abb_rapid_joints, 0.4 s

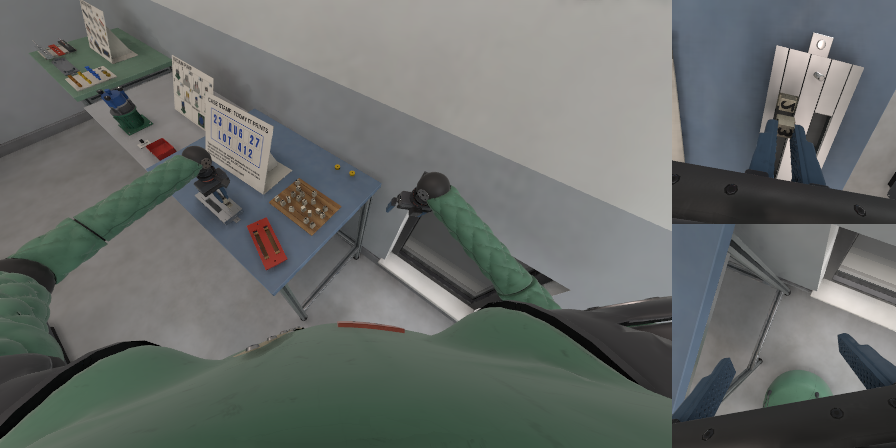R joints 0 39 -14 126 35 -92 44, 583 -309 107, 28 8 -96, -18 -98 -13, 110. L joints 40 51 -55 93 61 -84 77, 758 404 59, 0 1 -100, -69 72 0, 15. Torso joints 914. Base. Camera 130 -6 798, 52 -5 -85, -10 -99 0
T_ROB_R: MoveAbsJ [-0.3,38.7,-14.5,125.7,34.6,-92.5,43.9], vmax, fine, tool0;
T_ROB_R: g_MoveTo 110.0;
T_ROB_L: MoveAbsJ [40.1,51.4,-55.2,92.5,60.5,-84.0,77.1], vmax, fine, tool0;
T_ROB_L: g_MoveTo 15.2;
Set_torso [913.9];
Set_base [0.0,0.0,0.0];

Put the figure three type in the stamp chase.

T_ROB_L: MoveAbsJ [40.2,51.3,-55.2,92.5,60.5,-84.1,77.2], vmax, fine, tool0;
T_ROB_L: g_MoveTo 9.3;
